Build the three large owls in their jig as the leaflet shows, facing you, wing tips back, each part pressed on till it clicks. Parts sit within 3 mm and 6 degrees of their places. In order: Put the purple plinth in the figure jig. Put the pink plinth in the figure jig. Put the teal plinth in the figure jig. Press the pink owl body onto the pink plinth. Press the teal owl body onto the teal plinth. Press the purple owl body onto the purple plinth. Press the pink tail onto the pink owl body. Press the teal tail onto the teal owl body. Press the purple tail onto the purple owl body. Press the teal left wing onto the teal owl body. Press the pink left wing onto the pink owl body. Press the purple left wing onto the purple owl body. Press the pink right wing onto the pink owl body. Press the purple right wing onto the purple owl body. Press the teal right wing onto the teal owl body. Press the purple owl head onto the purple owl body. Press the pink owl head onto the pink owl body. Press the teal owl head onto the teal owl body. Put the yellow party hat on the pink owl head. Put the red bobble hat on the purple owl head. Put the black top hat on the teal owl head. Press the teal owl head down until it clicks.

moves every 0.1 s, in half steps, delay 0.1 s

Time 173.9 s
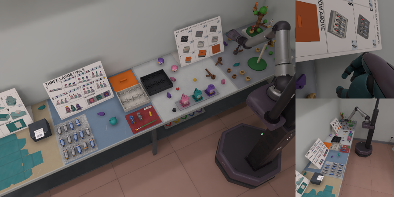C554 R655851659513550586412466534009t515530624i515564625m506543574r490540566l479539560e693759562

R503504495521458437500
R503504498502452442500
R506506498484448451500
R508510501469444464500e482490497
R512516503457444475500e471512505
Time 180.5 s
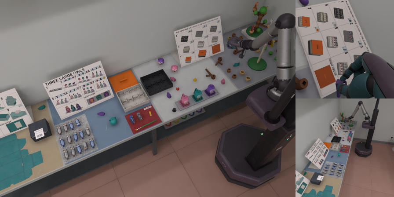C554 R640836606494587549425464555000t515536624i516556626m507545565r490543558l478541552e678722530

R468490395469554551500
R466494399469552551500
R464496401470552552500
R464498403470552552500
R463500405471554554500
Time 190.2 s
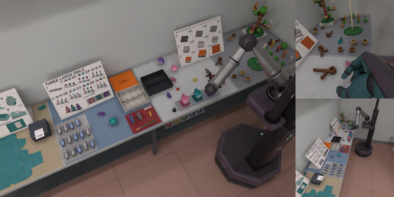C554 R598846536476571566594501534008t515531624i516563625m506543574r491540566l479539559e628740514

hold
hold
B500501500
B500504500
B500508500
B501512500
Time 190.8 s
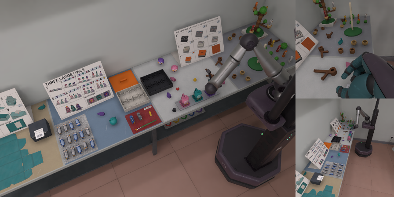C554 R597845536476571566594501533008t515531624i516563625m506544574r491540566l479539559e628739513

B501516500
B501520500
B501524499
B501528499
B501532500
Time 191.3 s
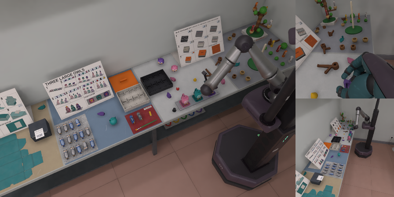C554 R589845533476571566594501533008t515531624i516563625m506544574r491540566l479539559e620739510

B501536500
B502539499
B502542499
B502546500
B502549500
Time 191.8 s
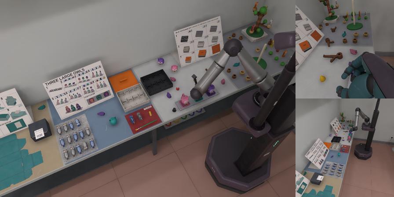C554 R569845525476571566594501533008t515531624i516563625m506544574r491540566l479539559e598739501

B502552499
B502555499
B502558499
B503561499
B503563499
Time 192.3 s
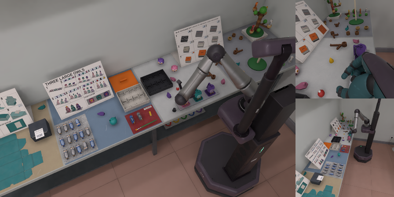C554 R543845514476571567594501533008t515531624i516563625m506544574r491540566l479539559e571739490

B503565499
B503567499
B503569499
B503571499
B503572499
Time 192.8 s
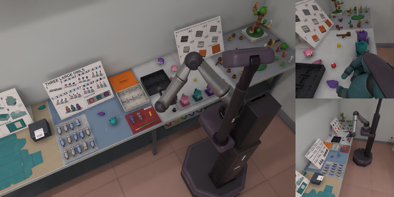C554 R511845501477571567595501533008t515531624i516563625m506544574r491540566l479539559e539739477

B503573499
B503573499
B503574499
B503575499
B503576499
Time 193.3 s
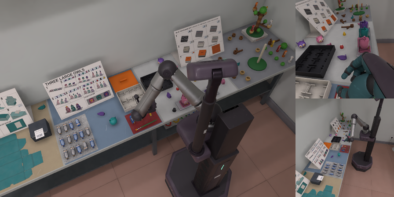C554 R475845487477571567595501532008t515531624i516563625m506544574r491540566l479539559e503739462

B503575499
B503575499
B503574499
B503574499
B503573499
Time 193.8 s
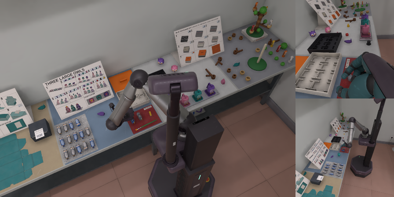C554 R443845474477571567595501532008t515531624i516563625m506544574r491540566l479539559e474739451

B503572499
B503570499
B503569499
B503567499
B502565499
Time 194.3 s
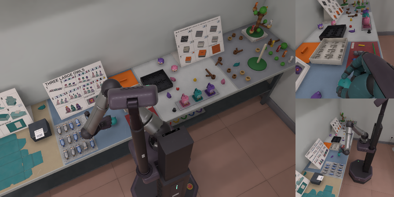C554 R408845461477571567595501532008t515531624i516563625m506544574r491540566l479539559e439739437

B502563499
B502561499
B503558500
B503555500
B502552499
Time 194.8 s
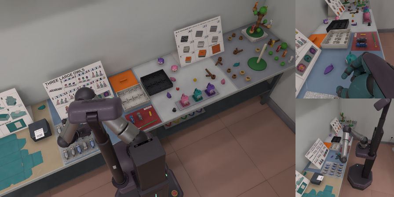C554 R378845449478571567595500531008t515531624i516563625m506544574r491540566l479539559e409739426

B502549499
B502546499
B502542500
B501539499
B501535499
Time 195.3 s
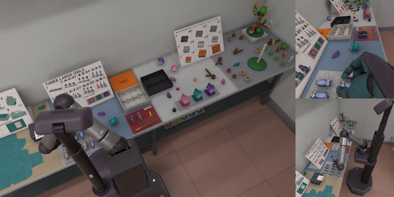C554 R354845440478571567595500531008t515531624i516563625m506544574r491540566l479539559e386739417

B501532499
B501528500
B501524500
B501520500
B501516500
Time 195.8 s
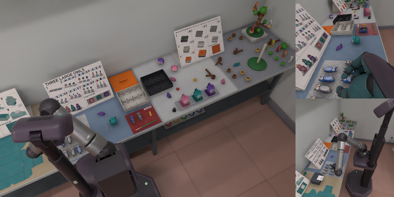C554 R340845435478571567595500531008t515531624i516563625m506544574r491540566l479539559e371739411

B501512500
B500508500
hold
hold
hold
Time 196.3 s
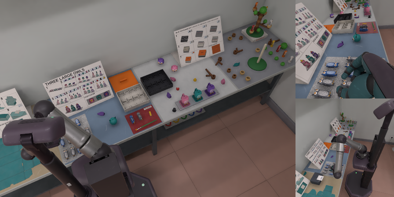C554 R334845433478571567595500531008t515531624i516563625m506544574r491540566l479539559e365739409

hold
hold
R498484507501490502500
R492468519501480504500
R484460538504462505500
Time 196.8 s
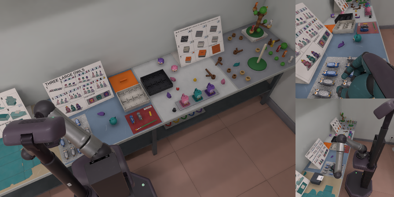C554 R334844433476571567594501533008t515531624i516563625m506544574r491540566l479539559e366739409

R475464553505446503500
R468472566507434499500
R460476572511426494500
R459482576514424489500
R456486576516422482500
